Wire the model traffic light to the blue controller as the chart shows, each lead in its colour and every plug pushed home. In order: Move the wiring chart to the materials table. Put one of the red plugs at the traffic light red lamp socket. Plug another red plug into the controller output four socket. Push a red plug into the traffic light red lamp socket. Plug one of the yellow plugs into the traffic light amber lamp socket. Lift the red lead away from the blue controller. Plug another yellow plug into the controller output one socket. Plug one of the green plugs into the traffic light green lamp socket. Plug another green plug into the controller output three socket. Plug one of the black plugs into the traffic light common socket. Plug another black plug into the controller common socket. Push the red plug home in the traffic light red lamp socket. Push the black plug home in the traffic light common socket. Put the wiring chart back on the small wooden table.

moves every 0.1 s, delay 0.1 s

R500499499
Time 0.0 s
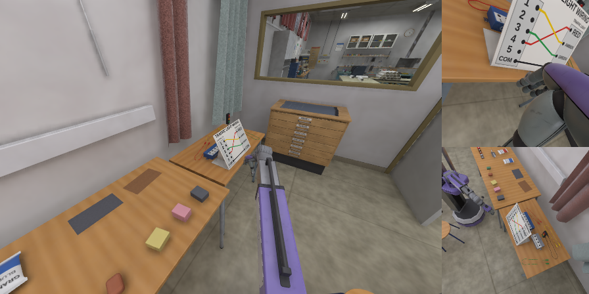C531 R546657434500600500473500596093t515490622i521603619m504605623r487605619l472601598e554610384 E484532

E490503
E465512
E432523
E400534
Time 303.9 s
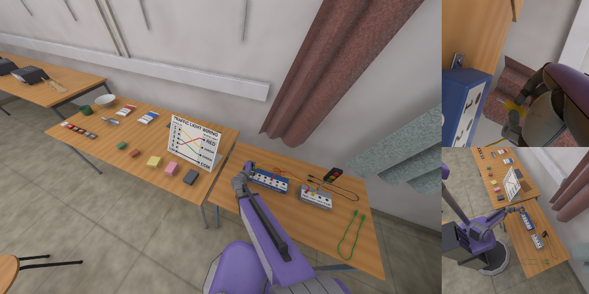C549 R559712386589539526475494597000t518536604i519558604m507534579r492530571l483531563e528677326 E523549

hold
hold
R501499500
hold
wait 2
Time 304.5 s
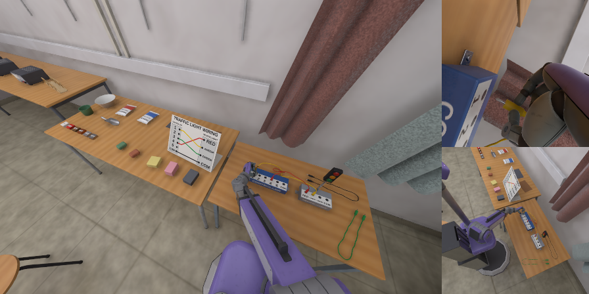C549 R559712385589537527472497596000t518536604i519558604m507534579r492530571l483531563e529678324 E523549

R501499500
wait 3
R500501499500500499500
R500502499499500497500
R499504499499500494500
R499504499498500492500
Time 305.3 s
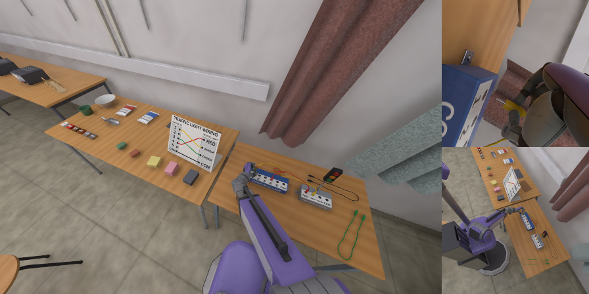C549 R559713385589536527472498596000t518536604i519558604m507534579r492530571l483531563e528679324 E523549

R499505499498500493500
R500506499498500494500
R500505500
R500503500
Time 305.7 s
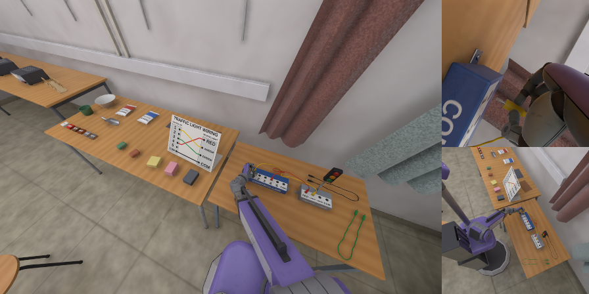C549 R558715385592528527472503596000t518536604i519558604m507534579r492530571l483531563e527682325 E523549

hold
R501500499
hold
hold
hold
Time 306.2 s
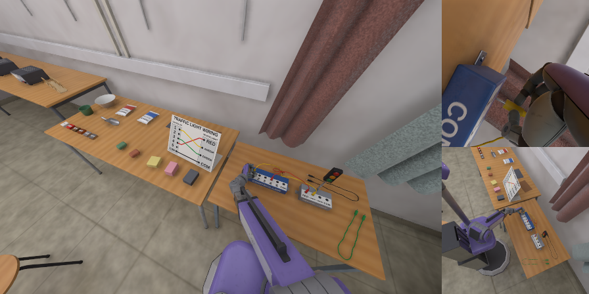C549 R558716385592527527472503596000t518536604i519558604m507534579r492530571l483531563e526684325 E523549

R501500499501500499500
R501500499503500497500
R501500500503500497500
R501501500
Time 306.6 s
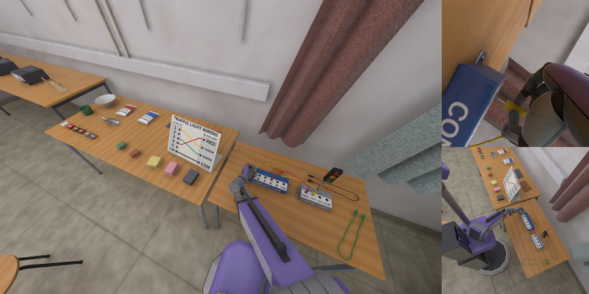C549 R559716385593525527472502596000t518536604i519558604m507534579r492530571l483531563e526685325 E523549

hold
R501501499
hold
R501501499
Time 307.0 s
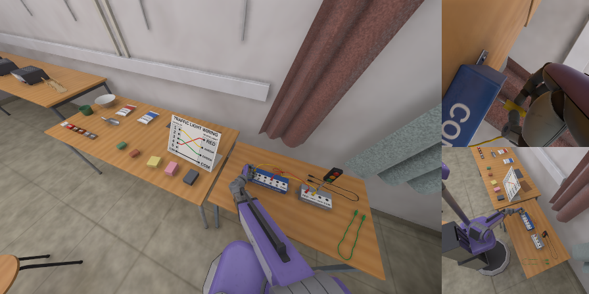C549 R559716385593524527472501596000t518536604i519558604m507534579r492530571l483531563e526686325 E523549

hold
R500501499
hold
R500501499
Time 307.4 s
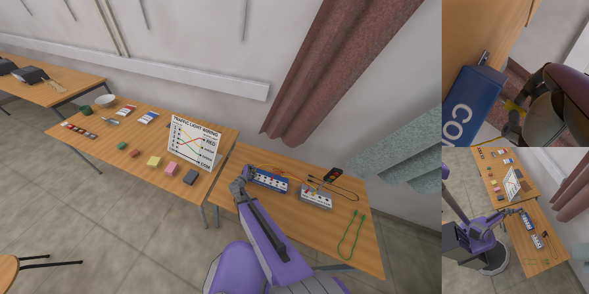C549 R559717385593524527472501596000t518536604i519558604m507534579r492530571l483531563e526687325 E523549

hold
R501501500
hold
R501501499
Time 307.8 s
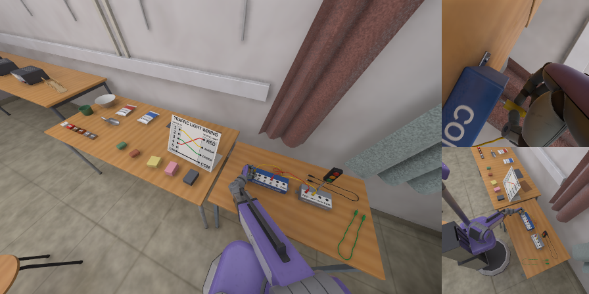C549 R559717385593524527472501596000t518536604i519558604m507534579r492530571l483531563e526687325 E523549

hold
R501499500
hold
hold
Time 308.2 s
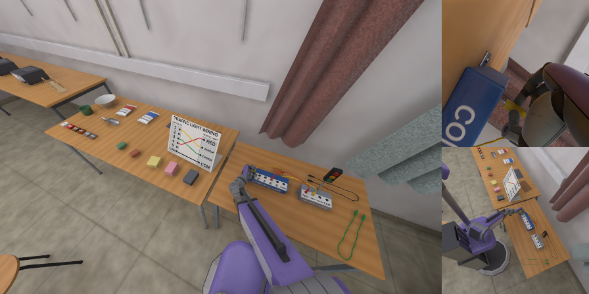C549 R559717385593524527472501596000t518536604i519558604m507534579r492530571l483531563e526687325 E523549

hold
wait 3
R500500499
R500501499
R500502499
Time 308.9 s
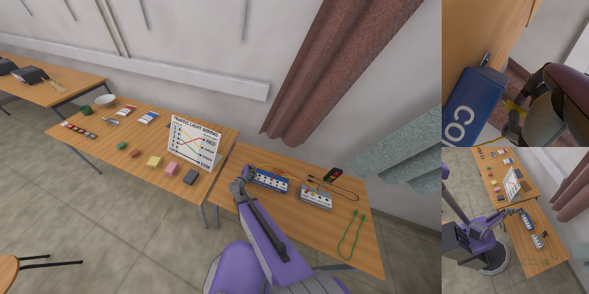C549 R559718385593524527472501596000t518536604i519558604m507534579r492530571l483531563e526687325 E523549

R501503499
R501503500t500502498i501496498m500500498r500500498l501500500
R501503500m500499497r500500497l501500499
R500503500t500503497i501495497m500499496r500499496l501500498
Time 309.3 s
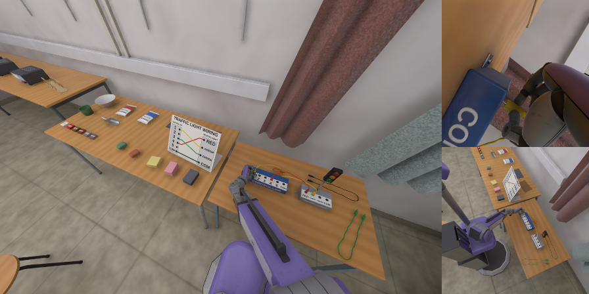C549 R559719385593524527472501596000t518536604i519558604m507534578r492530571l483531563e526688325 E523549

R500503499i501494497m500499496r500499496l501500497
Rt500504498m500499496r500499496l501500497
Rm500499496r499500496l501500497
Rm500500496l500500498
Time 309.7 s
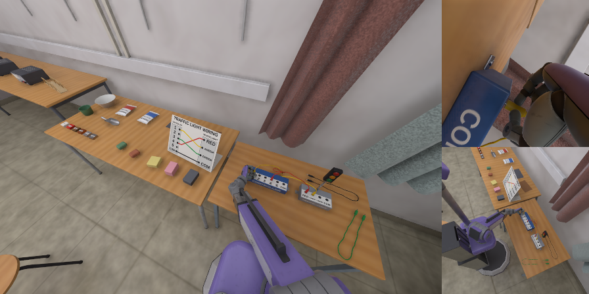C549 R558719385593524527472501596000t517537604i519558604m507533574r492529567l483531559e526689325 E523549

Rt501504497r499500497
hold
Rt501502498i501497498r500500499
Rt500499500i500499500m500500501r500500501
R501500500i500501500
